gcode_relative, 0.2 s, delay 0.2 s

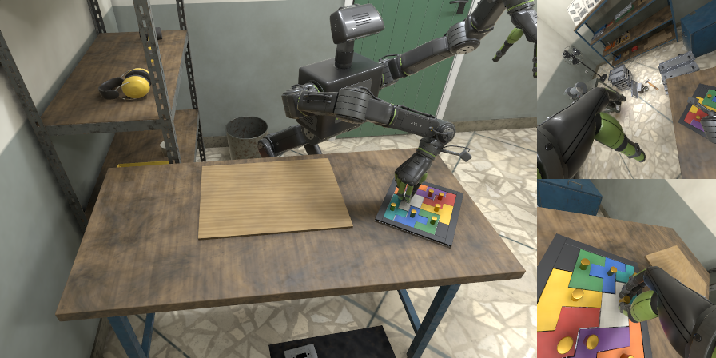R 498 -108 879, 2 -1 -100, 8 -100 2, 5, tips 15 36 124, 23 56 125, 6 57 125, -10 43 56, -22 42 51. L 533 151 1264, 0 -1 -100, -100 0 0, 96, tips 15 12 123, 21 -106 124, 4 -106 125, -13 -107 122, -28 -104 102. Base. Camera 989 -946 1687, -64 41 -64, 54 84 -1

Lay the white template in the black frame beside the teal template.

T1 G91 G1 X0.3 Y-0.4 Z-0.8 A0.0 B0.0 C0.0 S28.6
T1 M100 (thumb) 0.2 -8.6 0.2
T1 M100 (index) 0.6 9.8 0.1
T1 M100 (middle) 0.0 10.5 -0.3
T1 M100 (ring) 0.2 -1.7 4.4
T1 M100 (little) 0.1 -1.5 2.8
